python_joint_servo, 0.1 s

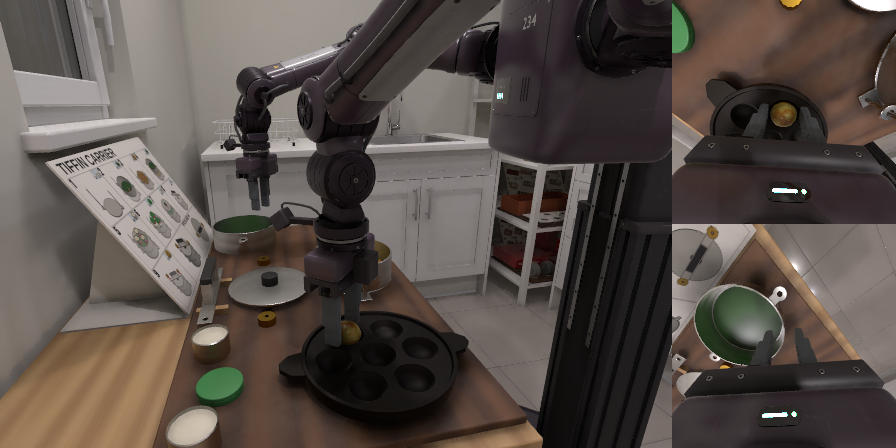R joints 100 25 -126 56 -68 25 -31, 625 -268 874, 0 0 -100, -43 -90 0, 30. L joints 103 44 -126 111 -62 0 -55, 424 205 825, 0 0 -100, -48 -88 0, 45. Torso joints 703. Base. Camera 428 645 1115, 1 -95 -31, -100 0 -2
right.servo_j([1.749, 0.430, -2.194, 0.978, -1.187, 0.433, -0.545])
right.gripper.move(0.030)
left.servo_j([1.801, 0.774, -2.193, 1.943, -1.084, -0.008, -0.957])
left.gripper.move(0.045)
torso.move(0.703)
base.move(0.000, 0.000, 0.000)

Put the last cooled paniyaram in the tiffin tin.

left.gripper.move(0.054)
